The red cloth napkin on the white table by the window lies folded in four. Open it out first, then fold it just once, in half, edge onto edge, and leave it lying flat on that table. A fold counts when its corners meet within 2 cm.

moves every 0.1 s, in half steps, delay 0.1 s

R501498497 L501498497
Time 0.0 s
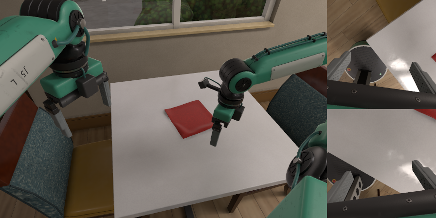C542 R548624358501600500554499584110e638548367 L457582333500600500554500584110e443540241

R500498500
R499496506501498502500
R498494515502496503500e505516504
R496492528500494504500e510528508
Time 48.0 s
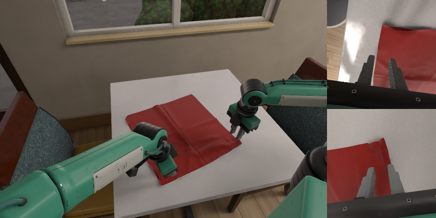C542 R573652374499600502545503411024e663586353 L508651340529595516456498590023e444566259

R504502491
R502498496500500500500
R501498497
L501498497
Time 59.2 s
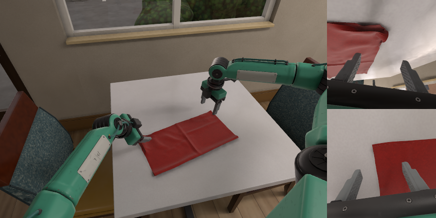C542 R553650419497600505551506414092e639586378 L481647382543571556446471579092e441596260

R482426429499500498511e506506499 L494424426499502498511
R484432432 L493432429e458448448
R484442440500500500507 L494444438500500500507
R487456452 L497456450500500500500
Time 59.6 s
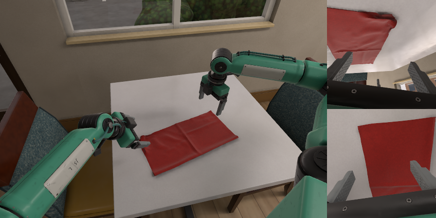C542 R549636405498600506551506414110e640586377 L479633368543571555446471579110e431583247

R492468465 L498466463
R495482480 L500480481
hold
R501498497
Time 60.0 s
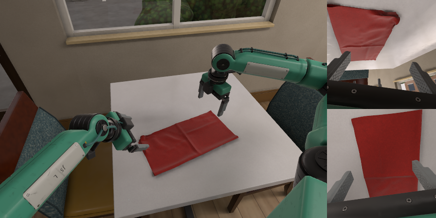C542 R548632400498600505551506414110e639587377 L479629363543571555446471579110e429580243

hold
hold
hold
L500498496
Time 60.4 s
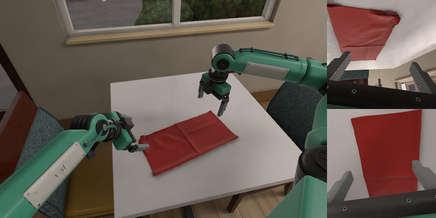C542 R548632400498600505551506414110e639586377 L479629363543571555447471579110e429580243

hold
hold
hold
hold
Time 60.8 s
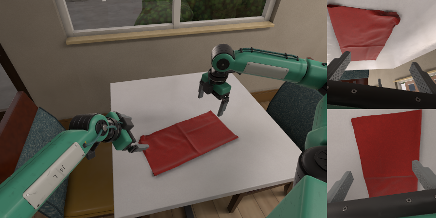C542 R548632400498600505551506414110e639586377 L479629363543571555447471579110e429580243

hold
hold
hold
hold
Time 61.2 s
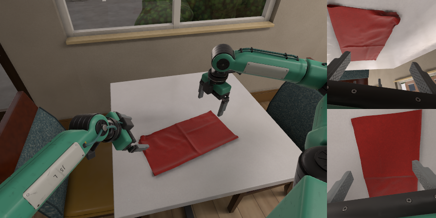C542 R548632400498600505551506414110e639586377 L479629363543571555447471579110e429580243

hold
hold
hold
hold
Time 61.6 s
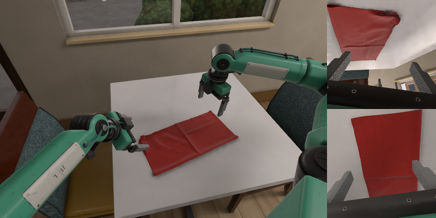C542 R548632400498600505551506414110e639586377 L479629363543571555447471579110e429580243

hold
hold
hold
hold
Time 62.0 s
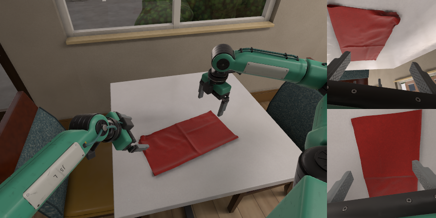C542 R548632400498600505551506414110e639586377 L479629363543571555447471579110e429580243

done
